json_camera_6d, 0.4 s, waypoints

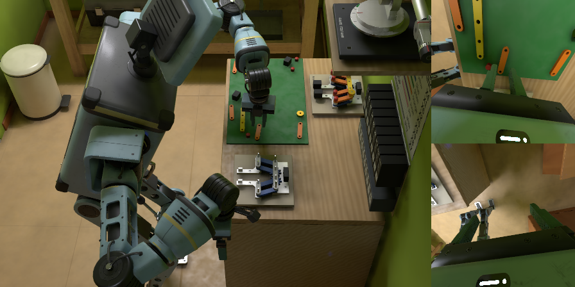R 22 251 1544, 5 64 76, -5 77 -64, 110. L 151 -73 2012, 5 65 76, 98 10 -15, 27. Base. Camera 1563, -5 -64 -76
{"right": {"position": [0.022, 0.251, 1.544], "rotation": [0.997, 0.008, -0.074, -0.053, 0.765, -0.641], "gripper": 0.110}, "left": {"position": [0.151, -0.073, 2.012], "rotation": [0.173, -0.755, 0.632, 0.984, 0.100, -0.149], "gripper": 0.027}, "base": [0.000, 0.000, 0.000]}

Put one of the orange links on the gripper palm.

{"right": {"position": [0.023, 0.252, 1.543], "rotation": [0.997, 0.008, -0.073, -0.053, 0.765, -0.642], "gripper": 0.110}, "left": {"position": [0.152, -0.047, 2.047], "rotation": [0.178, -0.761, 0.624, 0.983, 0.107, -0.151], "gripper": 0.027}, "base": [0.000, 0.000, 0.000]}
